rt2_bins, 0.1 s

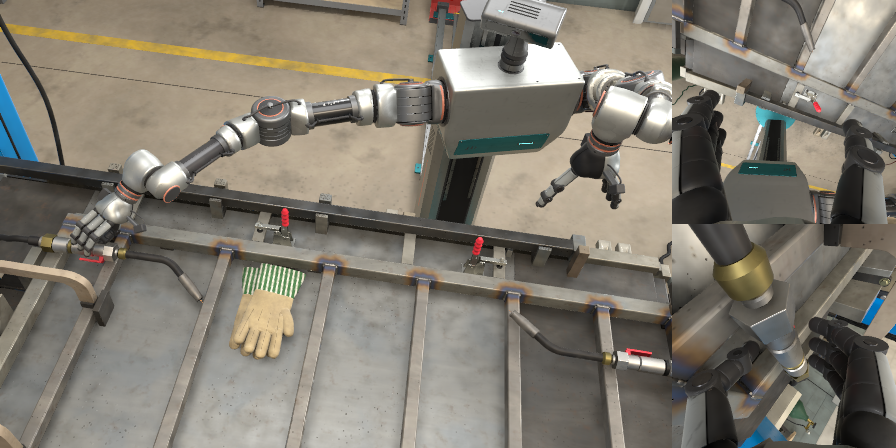R 319 -1102 79, 42 -65 -64, 57 -36 74, 53, tips 0 -36 145, 23 34 147, 0 35 146, -23 35 147. L 563 -39 386, 0 0 -100, 0 -100 0, 126, tips 0 76 145, 23 -74 147, 0 -74 147, -23 -74 147. Base. Camera 1382 -700 1385, -62 12 -77, 15 99 4

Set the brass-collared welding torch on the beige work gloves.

0 129 128 127 128 128 128 148 128 128 128 128 128 128 128 128 128 128 128 128 128 128 128 128 128 128 0 128 128 128 128 128 128 128 128 128 128 128 128 128 128 128
